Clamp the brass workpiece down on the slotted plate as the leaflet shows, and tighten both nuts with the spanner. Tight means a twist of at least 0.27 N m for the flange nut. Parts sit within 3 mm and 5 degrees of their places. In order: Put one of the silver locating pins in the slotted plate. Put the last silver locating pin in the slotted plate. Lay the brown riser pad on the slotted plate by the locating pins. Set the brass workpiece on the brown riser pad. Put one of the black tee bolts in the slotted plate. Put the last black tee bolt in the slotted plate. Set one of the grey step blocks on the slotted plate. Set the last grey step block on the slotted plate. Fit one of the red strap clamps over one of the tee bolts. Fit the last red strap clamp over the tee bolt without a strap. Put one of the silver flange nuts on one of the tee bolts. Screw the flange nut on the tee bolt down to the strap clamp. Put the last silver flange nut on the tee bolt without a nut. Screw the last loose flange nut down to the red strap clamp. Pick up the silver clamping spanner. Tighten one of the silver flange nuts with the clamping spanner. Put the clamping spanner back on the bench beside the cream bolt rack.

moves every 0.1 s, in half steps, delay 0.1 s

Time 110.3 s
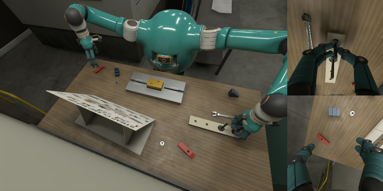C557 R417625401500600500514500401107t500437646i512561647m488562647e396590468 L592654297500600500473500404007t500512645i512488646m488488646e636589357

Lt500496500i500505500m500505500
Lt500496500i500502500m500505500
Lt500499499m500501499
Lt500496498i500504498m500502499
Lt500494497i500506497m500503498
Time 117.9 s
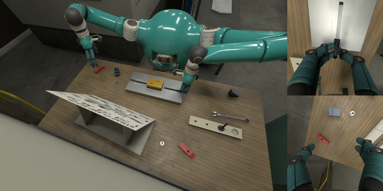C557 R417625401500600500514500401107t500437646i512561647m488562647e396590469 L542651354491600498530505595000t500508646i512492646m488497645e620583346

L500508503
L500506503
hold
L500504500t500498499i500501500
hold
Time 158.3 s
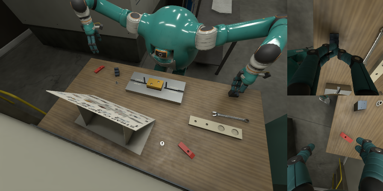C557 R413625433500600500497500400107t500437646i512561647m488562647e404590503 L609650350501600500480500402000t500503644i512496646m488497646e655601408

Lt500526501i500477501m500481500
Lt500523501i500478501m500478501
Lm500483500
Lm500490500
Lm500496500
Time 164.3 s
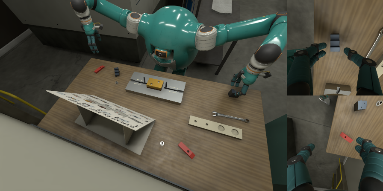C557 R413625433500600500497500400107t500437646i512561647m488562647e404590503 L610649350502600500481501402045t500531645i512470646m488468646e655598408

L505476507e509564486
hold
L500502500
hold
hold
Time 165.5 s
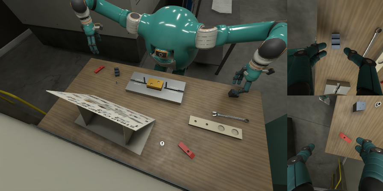C557 R413625431500600500498500400107t500437646i512561647m488562647e403590501 L610645350501600500481500402044t500531645i512470646m488470646e656606406

L471500482500508500500 B500500519
L468500479500508500500 B500500520
L468500479500508500500 B500500521
L468500479499508502500 B500500521
L468500479499508502500 B500500521
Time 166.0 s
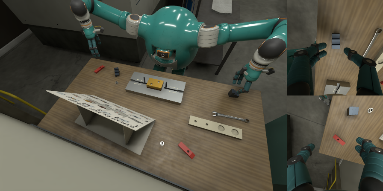C557 R416625422500600500506500400107t500437646i512561647m488562647e401590491 L610645350501600500481500402044t500531645i512470646m488470646e659602405

L470500480500508500500 B500500520
L474500481500508500500 B500500518
L479500485500506500500 B500500515
L483500489500504500500 B500500511
L488500493 B500500508
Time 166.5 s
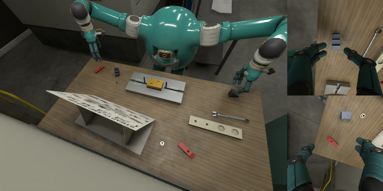C557 R419625414500600500513500401107t500437646i512561647m488562647e399590482 L610645351501600500481500402044t500531645i512470646m488470646e660599404

hold
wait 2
L500500500
hold
hold
L500514500500498500500
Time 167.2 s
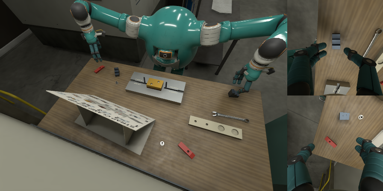C557 R419625412500600500514500401107t500437646i512561647m488562647e399590480 L610645351501600500482500402044t500531645i512470646m488470646e661598404

L501528498
L501538498500496500500
L500542500
L497538500499496502500
L497530500
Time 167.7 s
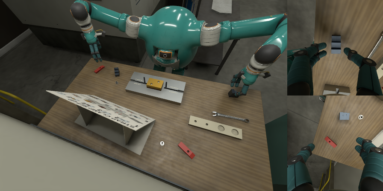C557 R419625412500600500514500401107t500437646i512561647m488562647e399590480 L610653350501600500484500401044t500531645i512470646m488470646e661598405

L500522500
L500518500
hold
hold
hold
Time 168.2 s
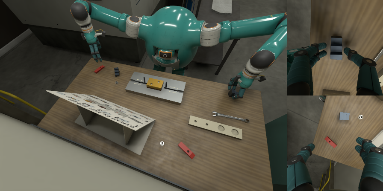C557 R419625412500600500514500401107t500437646i512561647m488562647e399590480 L610658350500600499485499401044t500531645i512470646m488470646e661597406

L500500500t500495500i500505500m500504500
hold
Li500505500m500504500
Lt500496500i500505500m500504500
Lt500496500i500505500m500504500
Lt500496500i500505500m500504500
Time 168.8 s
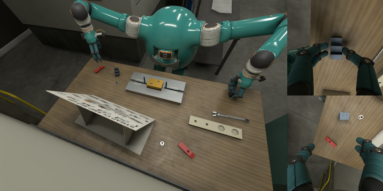C557 R419625412500600500514500401107t500437646i512561647m488562647e399590480 L610658350500600499485499401034t500526645i512476646m488475646e661597406

Lt500501500i500505500m500504500
L500500500i500505500m500504500
Li500505500m500504500
Li500499500m500504500
Li500499500m500504500
Lm500504500
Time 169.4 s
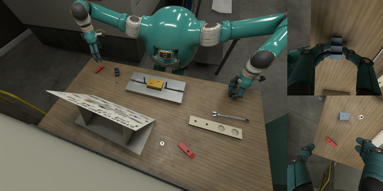C557 R419625412500600500514500401107t500437646i512561647m488562647e399590480 L610658350500600499485499401027t500526645i512482647m488481646e661597406

Lt500497499i500504499m500501499
Lt500493498i500507498m500504498
Lt500489497i500510497m500507497
L500490500502502501500
L500470500502506501500m500508498
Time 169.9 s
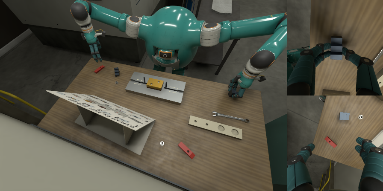C557 R419625412500600500514500401107t500437646i512561647m488562647e399590480 L610658350500600500485500401024t500524645i512483646m488483646e661597405

L498454499500518500500e501508496
L498446499498534499500t500490497
L496442499500548500500m500507498
L493438502501556498500
L486434501500558500500
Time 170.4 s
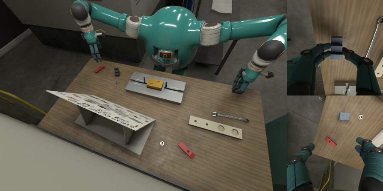C557 R419625412500600500514500401107t500437646i512561647m488562647e399590480 L609645350500600500458500409024t500524645i512483646m488483646e661598404

L477436502500560500500
L466444501500560500500
L452458502500560500500
L441472503500560500500
L437488505501558498500
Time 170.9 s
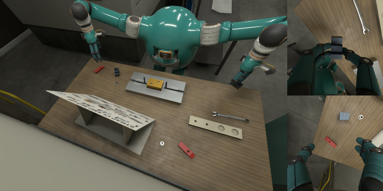C557 R419625412500600500514500401107t500437646i512561647m488562647e399590480 L600631351500600500416500446024t500524645i512483646m488483646e658595396

L432496507500558500500
L430500510500560500500
L430498510500560500500
L432496511500558500500
L432498511502558501500e461476453
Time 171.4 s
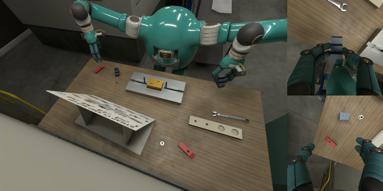C557 R419625412500600500514500401107t500437646i512561647m488562647e399590480 L582630353501600500400501499024t500524645i512483646m488483646e650590381

L432500511502560501500
L431500509499560502500
L431502509499558502500
L430500507502558501500
L432498507502560501500
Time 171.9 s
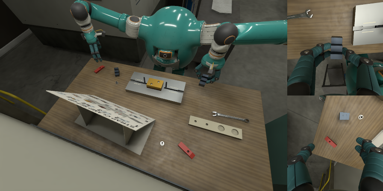C557 R419625412500600500514500401107t500437646i512561647m488562647e399590480 L563631356501600500415501552024t500524645i512483646m488483646e638584368

L434498506500560500500
L434498508499558502500
L433498510499558502500e438486465
L431498509500560500500e436484468
L432500507500560500500
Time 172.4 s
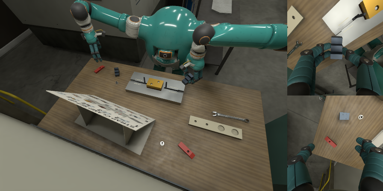C557 R419624412500600500514500401107t500437646i512561647m488562647e399590480 L545631358500600499455501590024t500524645i512483646m488483646e621581357

L434508506502560501500
L443524503502558501500
L462542500500558500500
L482550501499556502500
L494552501500552503500e499526489
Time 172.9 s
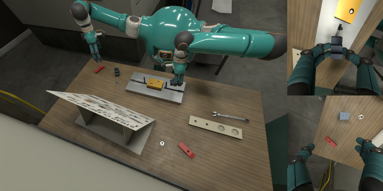C557 R419625412500600500514500401107t500437646i512561647m488562647e399590480 L531638359501600500509500600024t500524645i512483646m488483646e605582348

L502546501502538501500
L503536500500522500500
L503522500
L501508498
hold
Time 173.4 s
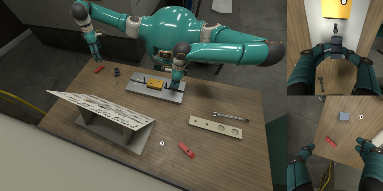C557 R419625412500600500514500401107t500437646i512561647m488562647e399590480 L531648359500600500533500594024t500524645i512483646m488483646e604588346

L500498500500500500500
hold
L501502498
L503506497502502501500
L504508495
L502508494502502501500
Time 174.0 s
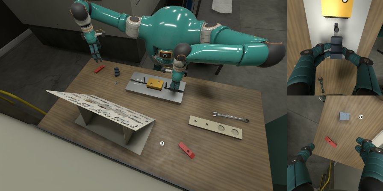C557 R419625412500600500514500401107t500437646i512561647m488562647e399590480 L531649358500600501534500594024t500524645i512483646m488483646e605589346

L502510494500502500500
L503508497
L501504498
hold
hold
L500502500t500495499i500504499m500504499
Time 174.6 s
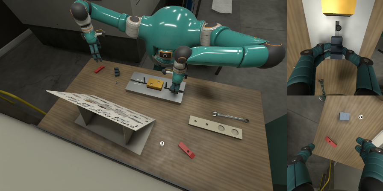C557 R419625412500600500514500401107t500437646i512561647m488562647e399590480 L532651357500600500535500594025t500525645i512482647m488482647e606590346

Lt500499500i500500501m500500501
Lt500501500i500498500m500498500
Lt500503500i500497500m500497500
Lt500504499i500496499m500496499
Lt500507500i500490500m500490500
Lt500505500
Lt500501500
Lt500499500m500497500
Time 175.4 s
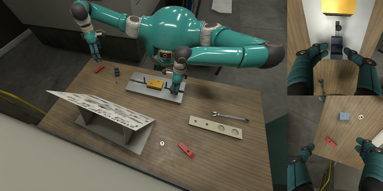C557 R419625412500600500514500401107t500437646i512561647m488562647e399590480 L532651357500600501535500594041t500531645i512473647m488473647e606591346

hold
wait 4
L500476500
L500450500
L500424500500496500500e503466513
L507408501500490500500e505456519
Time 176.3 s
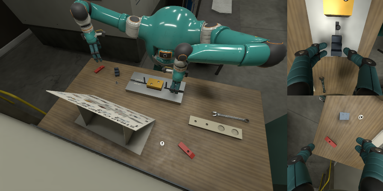C557 R419625412500600500514500401107t500437646i512561647m488562647e399590480 L532646357500600501535500594042t500530645i512472647m488471647e606589346

L533406494500478500500e531460528
L564420488500468500500e561474536
L595452484500464500500e587494545
L613482484501462498500e602510555
L623498484500462497500
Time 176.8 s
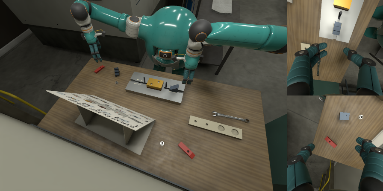C557 R419625412500600500514500401107t500437646i512561647m488562647e399590480 L544625355499600500514500599042t500530645i512471647m488471647e618581355

L625502483500462497500
L623502484498462499500
L622502486501464498500
L607500486501468498500
L587500485500472497500
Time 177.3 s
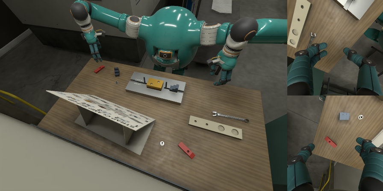C557 R419625412500600500514500401107t500437646i512561647m488562647e399591480 L578625351499600500479500598042t500530645i512471647m488471647e645588375

L565500486500478497500
L546500491498484499500
L527500496
hold
hold
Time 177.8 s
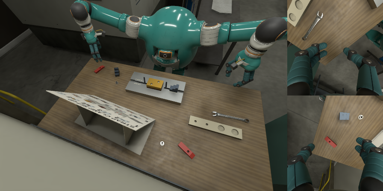C557 R419625412500600500514500401107t500437646i512561647m488562647e399591480 L594625348500600500461500592042t500530645i512471647m488471647e653592387

hold
hold
B500500499
B500500489
B500501472
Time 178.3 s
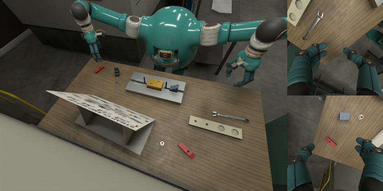C557 R419625413500600500514500401107t500437646i512561647m488562647e399591480 L594625348500600499462501592042t500530645i512471647m488471647e653591386

B500502456
B499502448
B499502450
B500502462
B500501481
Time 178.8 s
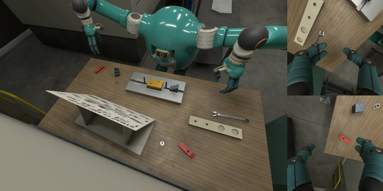C557 R414625432500600500497500400107t500437646i512561647m488562647e404591500 L575625340500600499478501597042t500530645i512471647m488471647e641591369

hold
hold
hold
hold
hold
R500482500500496500500t500507500i500493500m500493500
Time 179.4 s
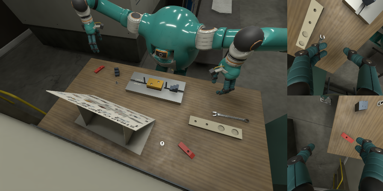C557 R414625434500600500496500400107t500437646i512561647m488562647e406591504 L574625339500600499479501598042t500530645i512471647m488471647e639591366

R501468496500490500500t500512500i500488500m500488500
R511476483500476500500t500511500i500488500m500488500
R523494472500460500500t500507500i500488500m500488500
R529510464500448500500t500504500i500488500m500488500
R531524458500442500500t500504500i500488500m500488500
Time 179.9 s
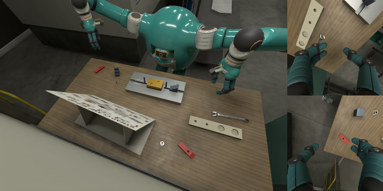C557 R416620431500600500513500401083t500448646i512548647m488549647e404590499 L573625339500600499479501598042t500530645i512471647m488471647e639591366

R533530460500440500500t500507500i500488500m500488500
R533532462500438500500t500509500i500489500m500489500
R532530464500438500500t500509500i500495500m500495500
R532530464500438500500t500509500i500496500m500496500
R530530463498438499500t500504500i500499500m500499500
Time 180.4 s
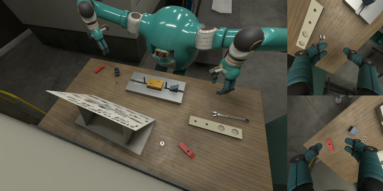C557 R425628421500600501564501423057t500458646i512532647m488532647e400591487 L573625339500600499479501598042t500530645i512471647m488471647e639591366

R529530461498438499500t500503499i500495499m500495499e492504455
R531532461500438500500t500503500i500498500m500498500e493504451
R533532462500438500500t500505500i500499500m500499500
R533534462500438500500t500505500
R531534466498440499500i500498500m500498500
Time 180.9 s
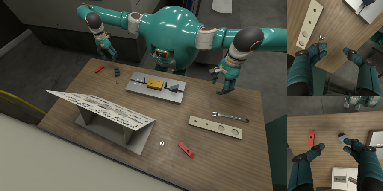C557 R433636410500600501596500472047t500465646i512529646m488529646e397593474 L574625339500600499479501598042t500530645i512471647m488471647e639592366

R523536472498446499500t500507498i500494499m500494499
R515534479500456500500t500501500i500501500m500501500
R510530488500474500500
R506526492498488499500
R503516497
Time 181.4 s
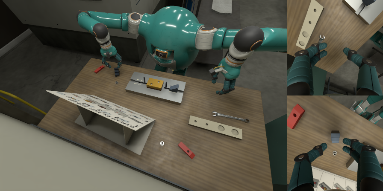C557 R439645403500600501599500515041t500470645i512528646m488528646e396598464 L573625339500600499479501598042t500530645i512471647m488471647e639592366

R501506498500500500500
hold
hold
R499508507500504500500
R500520513500506500500
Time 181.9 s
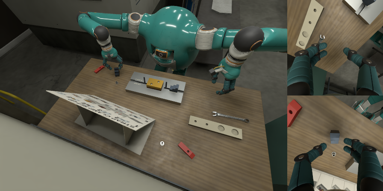C557 R439647403500600500599500517043t500469645i512530646m488530646e396599463 L573625339500600499479501598042t500530645i512471647m488471647e639592366

R500530513500508500500
R498534509500510500500
R499532504500508500500
R500526500
R502520501500502500500
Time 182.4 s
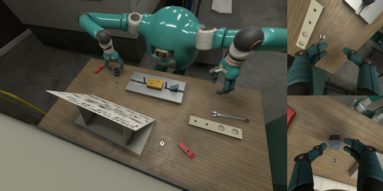C557 R439655405500600500600500510043t500469645i512530646m488530646e395601466 L573625339500600499479501598042t500530645i512471647m488471647e639592366

R500516503
R499508502
hold
hold
R500500500t500504500i500496500m500496500
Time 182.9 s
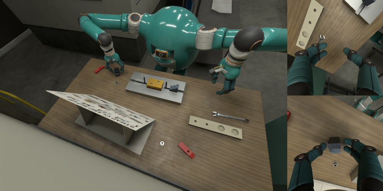C557 R439658405500600500600500509043t500469645i512530646m488530646e395602466 L573625339500600499479501598042t500530645i512471647m488471647e639592366

Rt500505500i500495500m500495500
hold
Rt500505500i500495500m500496500
Rt500505500i500495500m500496500
Rt500505500m500496500
Rt500499500i500495500m500496500
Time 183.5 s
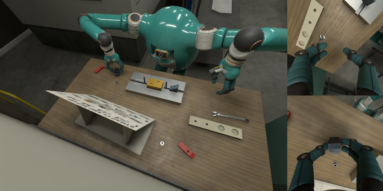C557 R439658406500600500600500509030t500476645i512523646m488524646e395602466 L573625339500600499479501598042t500530645i512471647m488471647e639592366

Rt500499500i500496500m500496500
Ri500499500m500496500
Ri500501500m500496500
Rt500502500i500499500m500499500
Rt500506499i500495499m500497499
Rt500510497i500492498m500493498
Rt500511496i500491497m500492497
Rt500511496i500491497m500491497
R500498500
R500480500500502500500
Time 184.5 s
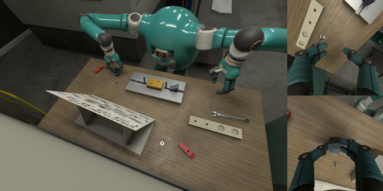C557 R439658406500600500600500509023t500478645i512519646m488519646e395602466 L573625339500600499479501598042t500530645i512471647m488471647e639592366

R500462500500506500500e504478501
R501448498500520500500
R504440498500534500500
R507434495500546500500
R512428492500554500500
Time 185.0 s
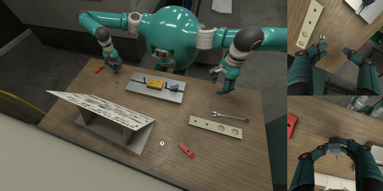C557 R439648405500600500600500495023t500478645i512519646m488519646e396598466 L573625339500600499479501598042t500530645i512471647m488471647e639591366

R521428484500556500500
R529434477500556500500
R541452466500556500500
R551472459500556500500e523476431
R557490459500556500500e526476433
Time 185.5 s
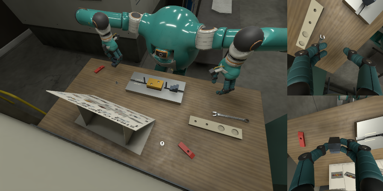C557 R446631400500600500584500446023t500478645i512519646m488519646e399591456 L573625339500600499479501598042t500530645i512471647m488471647e639591366

R560498461500558500500
R563502461500558500500
R562500458500556500500
R562498455500556500500
R559498455498556499500
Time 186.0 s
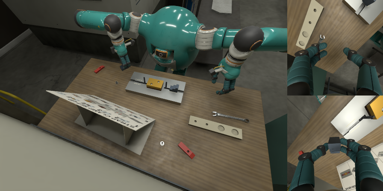C557 R462630389500600501546501411023t500478645i512519646m488519646e407586437 L573625339500600499479501598042t500530645i512471647m488471647e639591366

R558504457497556500500
R554512462499558502500e543480453
R541532472500556500500
R525550482498554499500
R509556492498548499500
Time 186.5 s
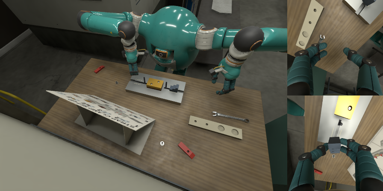C557 R476634378499600501495501400023t500478645i512519646m488519646e418582423 L574625339500600499479501598042t500530645i512471647m488471647e639591366

R501548498498540499500
R502538501500524500500
R502530501500510500500
R501516498
R500504500
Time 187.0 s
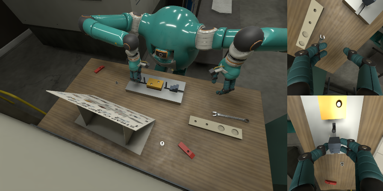C557 R478646377500600500465500406023t500478645i512519646m488519646e417587421 L573625339500600499479501598042t500530645i512471647m488471647e639591366

hold
hold
R500504500
R503508500499498502500
R503510500499496502500
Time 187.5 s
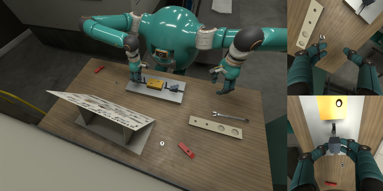C557 R478648377500600500466500406023t500478645i512519646m488519646e417587421 L573625339500600499479501598042t500530645i512471647m488471647e639591366

R501510498
R501510498500498500500
R501506498
R500502500
hold
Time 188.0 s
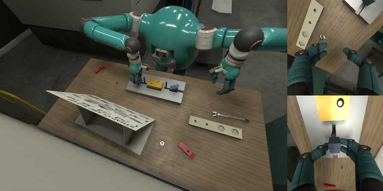C557 R478650377499600500468499405023t500478645i512519646m488519646e418589420 L573625339500600499479501598042t500530645i512471647m488471647e639592366

hold
R500500500t500505499i500495499m500496499
Rt500501500i500499500m500499500
R500500503t500499500i500502500m500502500
Rt500497500i500503500m500503500
Rt500496500i500504500m500504500
R500502500t500493500i500508500m500508500
Rt500495500
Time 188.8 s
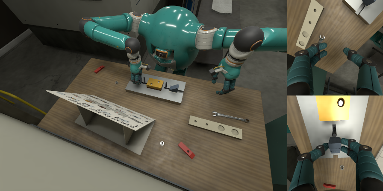C557 R478650377499600500468499405030t500475646i512522647m488522647e417589420 L573625339500600499479501598042t500530645i512471647m488471647e639591366

hold
hold
hold
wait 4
Rt500505500i500495500m500495500
hold
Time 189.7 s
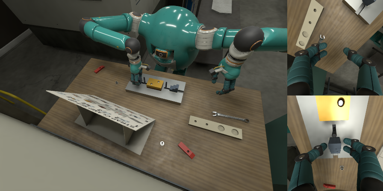C557 R478651377499600500468499405041t500470646i512529647m488529647e417589420 L573625339500600499479501598042t500530645i512471647m488471647e639591366

Rt500505500i500495500m500495500
Rt500505500i500495500m500495500
Rt500505500i500495500m500495500
Rt500505500i500495500m500495500
Rt500500499i500495500m500495500
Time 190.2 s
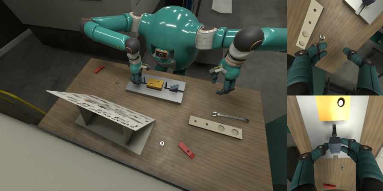C557 R478651377499600500468499405026t500478646i512521647m488521647e417589420 L573625339500600499479501598042t500530645i512471647m488471647e639591366

Rt500503499i500498499m500498499
Rt500507498i500496498m500496498
Rt500512496i500493497m500493497
Rt500512496i500492498m500492498
Ri500492498m500492498
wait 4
R502476501e503482505
R503454503500498500500e507472508
R503450503500490500500e504476508
